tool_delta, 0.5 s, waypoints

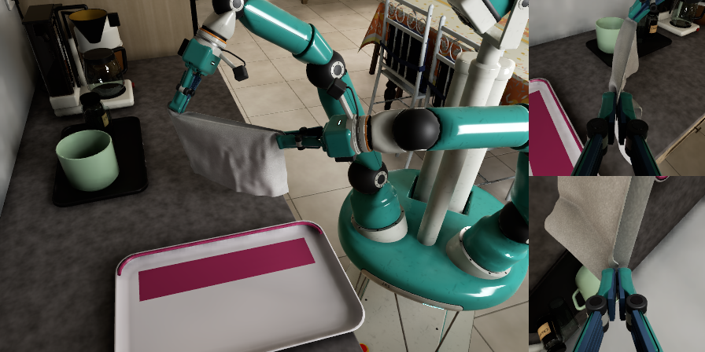R -184 434 784, -49 78 -39, -23 -55 -80, 2. L 37 441 659, -89 30 34, 35 0 94, 2. Camera 659, 0 63 78, 100 1 0

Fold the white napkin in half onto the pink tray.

R503493510501499500498 L487500502500500500498
